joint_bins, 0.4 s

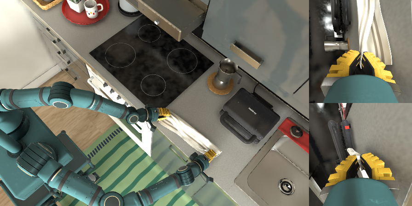R joints -101 -78 -97 62 117 -17 51, 656 -677 939, 93 -10 -36, -36 -3 -93, 1. L joints -49 84 -13 61 38 -22 58, 655 -374 940, 79 -49 -37, -31 19 -93, 0. Torso joints 106. Camera 170 -710 2226, 34 30 -89, 71 -71 3

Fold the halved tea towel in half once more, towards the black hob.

128 128 128 128 128 128 128 7 123 128 125 134 130 124 133 0 128
